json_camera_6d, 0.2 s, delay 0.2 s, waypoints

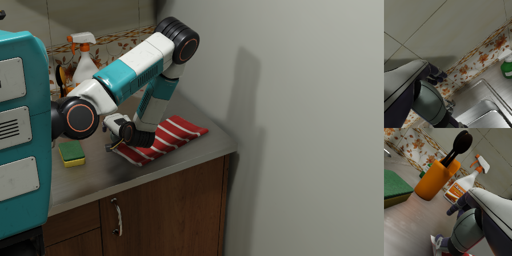R -267 31 1883, -29 49 82, -44 -83 33, 24, tips 15 19 121, 15 80 123, 6 36 87, -9 31 79, -18 32 70. L -636 -211 1720, -3 84 54, 53 47 -70, 93, tips 15 10 122, 21 -103 119, 4 -105 123, -13 -106 119, -28 -102 98. Camera 1086, 3 -84 -54
{"right": {"position": [-0.267, 0.031, 1.883], "rotation": [-0.848, 0.267, -0.458, -0.442, -0.832, 0.334], "gripper": 0.024, "thumb": [0.015, 0.019, 0.121], "index": [0.015, 0.080, 0.123], "middle": [0.006, 0.036, 0.087], "ring": [-0.009, 0.031, 0.079], "little": [-0.018, 0.032, 0.070]}, "left": {"position": [-0.636, -0.211, 1.720], "rotation": [0.848, -0.268, 0.457, 0.529, 0.474, -0.704], "gripper": 0.093, "thumb": [0.015, 0.010, 0.122], "index": [0.021, -0.103, 0.119], "middle": [0.004, -0.105, 0.123], "ring": [-0.013, -0.106, 0.119], "little": [-0.028, -0.102, 0.098]}}

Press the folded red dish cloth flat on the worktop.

{"right": {"position": [-0.261, 0.033, 1.879], "rotation": [-0.848, 0.267, -0.458, -0.443, -0.832, 0.336], "gripper": 0.031, "thumb": [0.015, 0.013, 0.122], "index": [0.015, 0.080, 0.123], "middle": [0.006, 0.036, 0.087], "ring": [-0.009, 0.032, 0.077], "little": [-0.018, 0.032, 0.071]}, "left": {"position": [-0.636, -0.211, 1.720], "rotation": [0.848, -0.269, 0.457, 0.530, 0.474, -0.703], "gripper": 0.093, "thumb": [0.015, 0.010, 0.122], "index": [0.021, -0.103, 0.119], "middle": [0.004, -0.105, 0.123], "ring": [-0.013, -0.106, 0.119], "little": [-0.028, -0.102, 0.098]}}
